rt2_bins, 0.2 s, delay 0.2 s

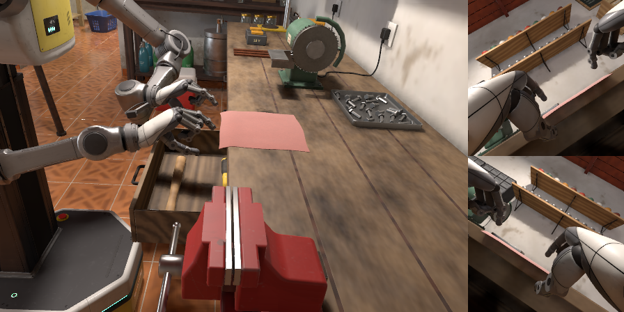R 518 -218 225, 85 18 -50, 49 11 86, 37, tips 13 14 134, 16 88 135, 7 47 81, -11 43 72. L 521 -56 225, 85 -18 -50, -49 10 -86, 38, tips 13 -14 134, 17 -88 136, 6 -47 81, -11 -44 71. Camera 555 -962 613, 5 86 -50, 100 -2 7

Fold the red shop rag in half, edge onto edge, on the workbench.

0 143 127 122 128 128 128 162 128 128 128 128 128 128 128 128 128 128 128 128 143 128 122 128 128 128 163 128 128 128 128 128 128 128 128 128 128 128 128
